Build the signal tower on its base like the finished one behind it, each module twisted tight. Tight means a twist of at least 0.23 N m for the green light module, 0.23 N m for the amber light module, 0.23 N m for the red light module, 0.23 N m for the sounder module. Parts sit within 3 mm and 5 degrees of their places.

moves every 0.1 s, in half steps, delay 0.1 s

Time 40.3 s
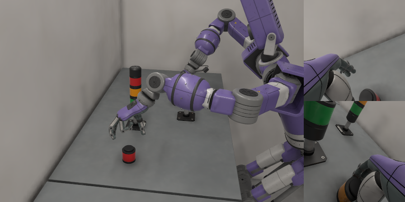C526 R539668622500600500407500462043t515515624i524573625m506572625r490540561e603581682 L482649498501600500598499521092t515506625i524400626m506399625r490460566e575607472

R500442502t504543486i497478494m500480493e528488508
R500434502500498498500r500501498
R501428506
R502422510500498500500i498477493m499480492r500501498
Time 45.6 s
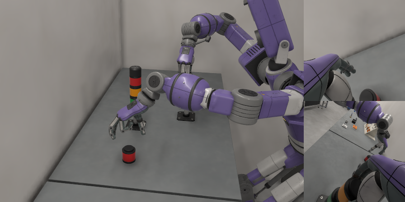C526 R543629584503600498470499404042t515515625i524572625m507572625r490543556e595585664 L482649498500600500598500521092t515506625i524400626m506399625r490460566e573605468

R503506497498490500500
hold
hold
hold
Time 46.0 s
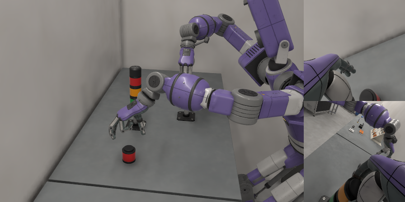C526 R544630584502600498477498403042t515515625i524572625m507572625r490543556e594586664 L482649498500600500598500521092t515506625i524400626m506399625r490460566e573605468

R500504500
R500506500
R500508502502500500500
R500508502
R500506500
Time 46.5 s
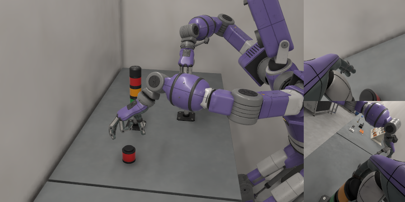C526 R544631584502600499477499403042t515515625i524572625m507572625r490543556e594586664 L482649498500600500598500521092t515506625i524400626m506399625r490460566e573605468

R500504500
R500504500
R500506500
R500506500
